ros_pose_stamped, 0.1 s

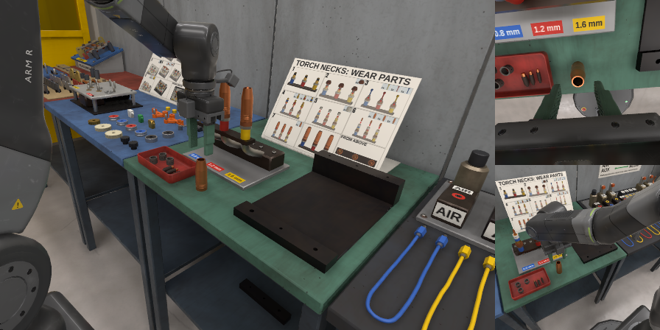R 519 125 109, 0 0 -100, -13 -99 0, 48. Base. Camera 56 -346 390, 73 52 -45, 60 -80 5
pose: {position: {x: 0.5189, y: 0.1246, z: 0.1089}, orientation: {x: -0.998, y: 0.067, z: 0.001, w: 0.001}}
gripper: {position: 0.0479}
base: {forward: 0.0000, left: 0.0000, turn_left: 0.000}

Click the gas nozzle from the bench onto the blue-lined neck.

pose: {position: {x: 0.5186, y: 0.1239, z: 0.0964}, orientation: {x: -0.998, y: 0.067, z: 0.001, w: 0.001}}
base: {forward: 0.0001, left: 0.0000, turn_left: 0.000}
